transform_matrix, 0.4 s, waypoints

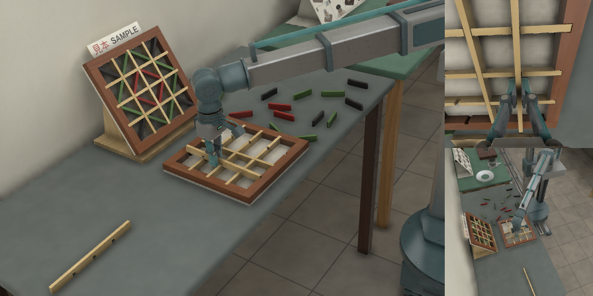R 660 -529 35, -1 0 -100, 100 1 -1, 7. Camera 1592 310 910, -63 -55 -56, -61 79 -9
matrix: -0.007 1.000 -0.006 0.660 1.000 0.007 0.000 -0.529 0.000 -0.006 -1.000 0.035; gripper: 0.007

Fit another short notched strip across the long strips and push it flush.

matrix: -0.007 1.000 0.001 0.661 1.000 0.007 -0.003 -0.531 -0.003 0.001 -1.000 0.027; gripper: 0.000
